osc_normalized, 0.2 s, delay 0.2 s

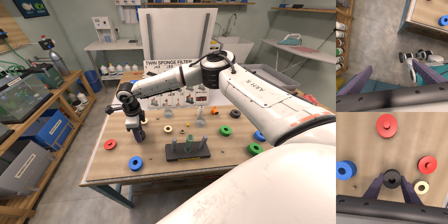R 510 -75 881, 0 0 -100, 92 -39 0, 53. L 231 335 1129, 0 0 -100, 0 -100 0, 128. Base. Head -29 44. Camera 142 -39 1375, 63 -34 -70, -48 -88 0

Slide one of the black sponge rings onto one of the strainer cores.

[-0.054, -0.035, 0.173, 0.000, 0.000, 0.000, 0.33, 0.000, 0.000, 0.000, 0.000, 0.000, 0.000, -1.00, 0.000, 0.000, 0.000, 0.000, 0.000]
